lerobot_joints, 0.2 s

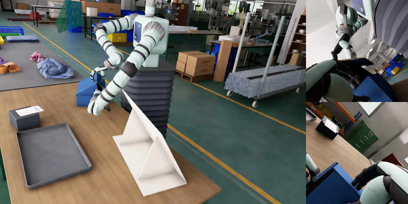R joints 85 0 -103 93 72 -112 165, 357 114 958, 18 -1 -98, 98 -7 18, 36, tips 12 11 104, 17 58 105, 4 60 104. L joints 40 41 -88 43 -28 108 3, 355 193 872, -8 -82 -57, 6 56 -82, 24, tips 12 -21 105, 17 -58 105, 3 -58 105. Torso joints 380. Base. Camera 479 1553 1462, -32 -86 -40, -95 30 10
{"right_j1.pos": 84.5, "right_j2.pos": -0.5, "right_j3.pos": -102.8, "right_j4.pos": 93.4, "right_j5.pos": 72.0, "right_j6.pos": -111.5, "right_j7.pos": 164.7, "right_grip.pos": 44, "right_thumb_x.pos": 12.4, "right_thumb_y.pos": 10.8, "right_thumb_z.pos": 104.4, "right_index_x.pos": 17.4, "right_index_y.pos": 58.5, "right_index_z.pos": 105.1, "right_middle_x.pos": 3.9, "right_middle_y.pos": 59.7, "right_middle_z.pos": 104.5, "left_j1.pos": 39.7, "left_j2.pos": 40.7, "left_j3.pos": -88.2, "left_j4.pos": 43.4, "left_j5.pos": -28.1, "left_j6.pos": 108.0, "left_j7.pos": 3.0, "left_grip.pos": 30, "left_thumb_x.pos": 12.4, "left_thumb_y.pos": -20.8, "left_thumb_z.pos": 104.7, "left_index_x.pos": 17.5, "left_index_y.pos": -57.8, "left_index_z.pos": 105.0, "left_middle_x.pos": 2.9, "left_middle_y.pos": -57.7, "left_middle_z.pos": 104.8, "t1.pos": 379.9, "forward.pos": 0.0, "left.pos": 0.0, "turn_left.pos": 0.0}

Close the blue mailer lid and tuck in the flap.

{"right_j1.pos": 81.8, "right_j2.pos": -0.8, "right_j3.pos": -102.7, "right_j4.pos": 92.1, "right_j5.pos": 69.4, "right_j6.pos": -112.9, "right_j7.pos": 164.3, "right_grip.pos": 27, "right_thumb_x.pos": 12.4, "right_thumb_y.pos": 14.8, "right_thumb_z.pos": 104.4, "right_index_x.pos": 17.4, "right_index_y.pos": 58.6, "right_index_z.pos": 105.4, "right_middle_x.pos": 3.9, "right_middle_y.pos": 59.7, "right_middle_z.pos": 105.3, "left_j1.pos": 39.6, "left_j2.pos": 39.5, "left_j3.pos": -88.5, "left_j4.pos": 41.1, "left_j5.pos": -28.9, "left_j6.pos": 108.9, "left_j7.pos": 2.5, "left_grip.pos": 12, "left_thumb_x.pos": 12.7, "left_thumb_y.pos": -20.1, "left_thumb_z.pos": 104.2, "left_index_x.pos": 17.1, "left_index_y.pos": -51.6, "left_index_z.pos": 103.7, "left_middle_x.pos": 2.9, "left_middle_y.pos": -53.1, "left_middle_z.pos": 103.6, "t1.pos": 382.2, "forward.pos": 0.1, "left.pos": -0.1, "turn_left.pos": 0.0}
